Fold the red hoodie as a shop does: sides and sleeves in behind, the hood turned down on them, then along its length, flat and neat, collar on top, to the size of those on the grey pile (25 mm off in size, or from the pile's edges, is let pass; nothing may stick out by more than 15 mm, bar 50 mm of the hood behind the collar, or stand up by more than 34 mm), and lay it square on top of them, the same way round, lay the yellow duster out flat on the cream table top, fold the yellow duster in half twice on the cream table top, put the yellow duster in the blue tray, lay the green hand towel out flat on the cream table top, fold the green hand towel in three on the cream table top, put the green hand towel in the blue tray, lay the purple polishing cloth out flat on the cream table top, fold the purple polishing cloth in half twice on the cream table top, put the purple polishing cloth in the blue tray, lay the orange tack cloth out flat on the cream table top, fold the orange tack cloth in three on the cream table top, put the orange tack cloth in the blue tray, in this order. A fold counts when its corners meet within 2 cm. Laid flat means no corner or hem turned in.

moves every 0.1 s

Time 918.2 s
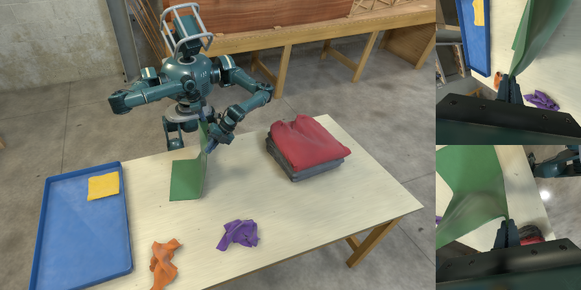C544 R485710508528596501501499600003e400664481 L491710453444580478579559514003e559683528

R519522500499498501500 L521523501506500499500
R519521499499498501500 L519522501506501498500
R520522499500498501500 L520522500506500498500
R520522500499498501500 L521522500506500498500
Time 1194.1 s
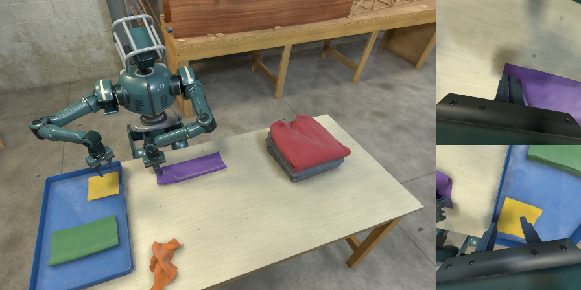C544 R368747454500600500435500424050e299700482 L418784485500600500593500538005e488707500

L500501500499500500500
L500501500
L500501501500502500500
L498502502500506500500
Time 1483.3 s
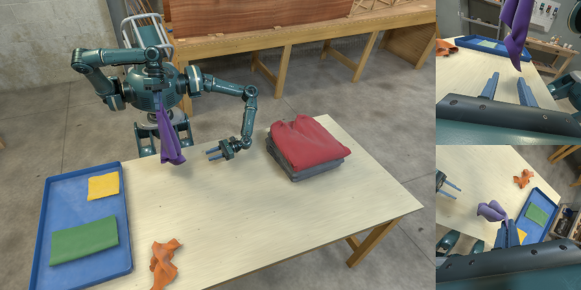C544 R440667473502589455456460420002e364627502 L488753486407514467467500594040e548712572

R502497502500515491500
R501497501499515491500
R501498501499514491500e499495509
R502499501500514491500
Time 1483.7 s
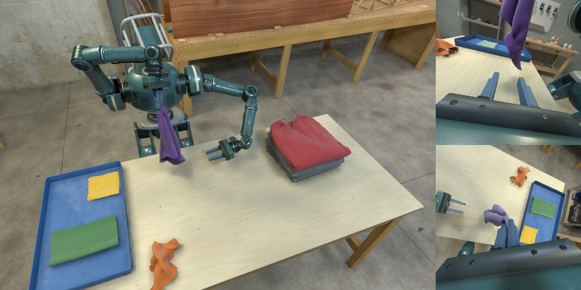C544 R441666474504589454434468433002e364626505 L488753486407514467467500594040e548712572

R502499502501515491500
R502499501501515491500
R501498501501514491500e499500499
R501498502501514491500e498503495
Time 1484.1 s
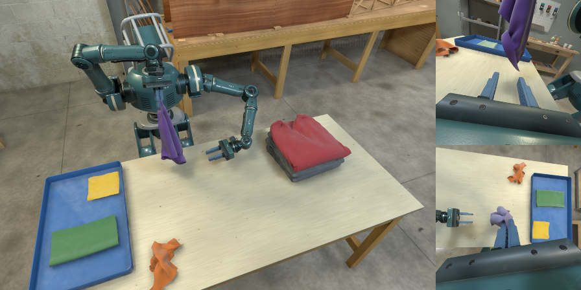C544 R441665475506589454416479449002e364625507 L488753486407514467467500594040e548712572

R501499501501515491500
R501499501501515491500
R501498502501514491500
R501498502501514491500e498500498
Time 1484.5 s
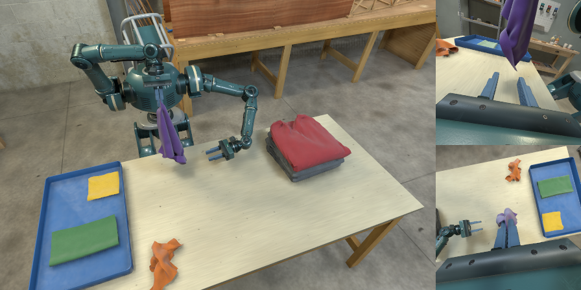C544 R442664475508588454405493469002e363625507 L488753486407514467467500594040e548713572

R501498501501515491500e498503494
R501499500501515491500
R502499500501514491500
R501499501501514491500
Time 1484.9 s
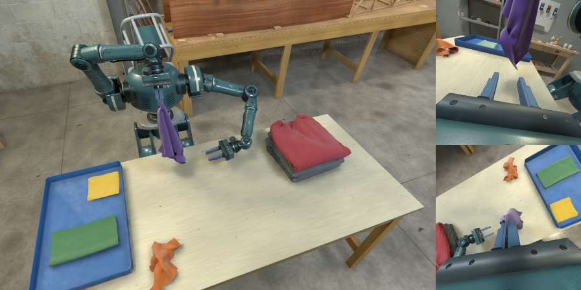C544 R442664475510588454401505489002e363625506 L488753486407514467467500594040e548712572

R501499501501514491500e498500499
R501498501501515490500e498503495
R501498501502515491500
R501499501502514491500
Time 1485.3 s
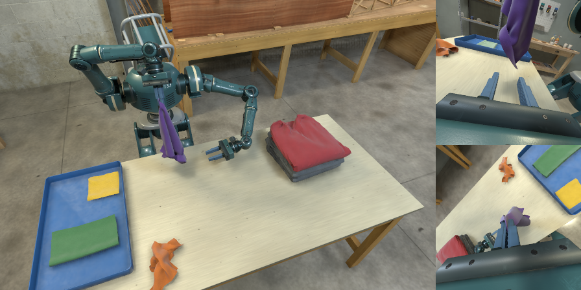C544 R443663476512588454403521514002e362626506 L488753486407514467467500594040e548713572

R502499502502514491500
R501499502502515491500e500500499
R501499501502515492500e500503494
R501500500502514492500
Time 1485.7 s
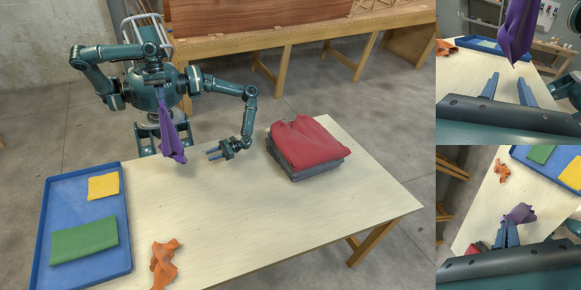C544 R443663476513588453412532536002e362626506 L488753486407514467467500594040e548712572

R501499501502514491500
R501499502502514491500
R501499502502514491500e499500499
R501499501502514492500e500503494
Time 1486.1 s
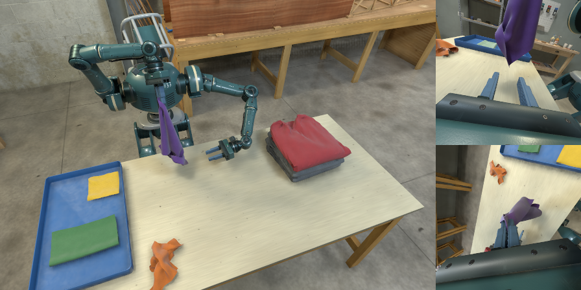C544 R444663477515587453425541553002e361625506 L488753486407514467467500594040e548712572

R502499500502515492500
R502499501502515491500
R502499502502514491500
R501499502503514491500
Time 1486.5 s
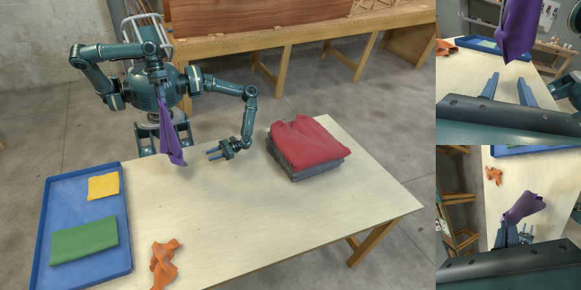C544 R444662478516587453448548571002e361625507 L488753486407514467467500594040e548712572

R501499501502513492500
R501499500501508495500
hold
hold
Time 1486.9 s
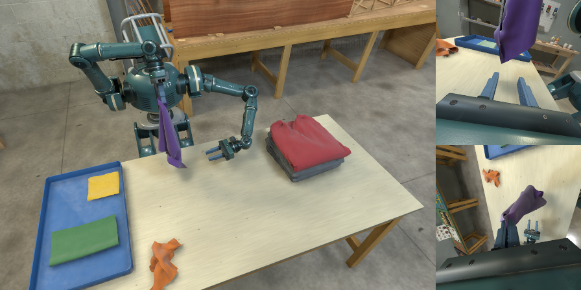C544 R445662478517587453458549576002e361625508 L488753486407514467467500594040e548712572

hold
hold
hold
hold
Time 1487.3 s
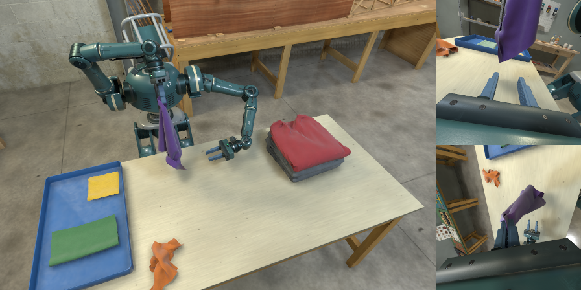C544 R445662478517587453458549576002e361625508 L488753486407514467467500594040e548712572

hold
hold
hold
hold
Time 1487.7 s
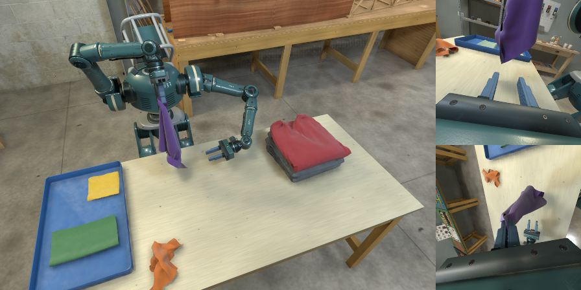C544 R445662478517587453458549576002e361625508 L488753486407514467467500594040e548712572

hold
hold
hold
hold
hold
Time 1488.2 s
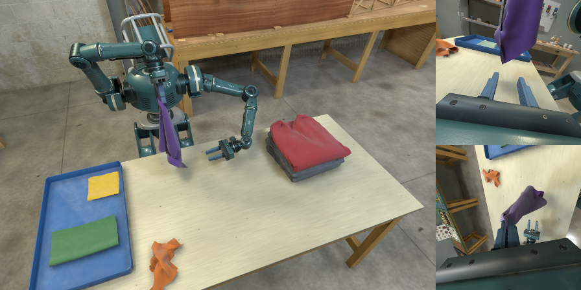C544 R445662478517587453458549576002e361625508 L488753486407514467467500594040e548712572

hold
hold
hold
hold
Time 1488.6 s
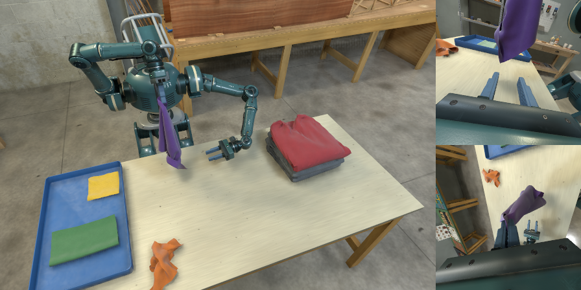C544 R445662478517587453458549576002e361625508 L488753486407514467467500594040e548712572

hold
hold
L499500498
L491502491504504502500e497504482
L484503484509508504500
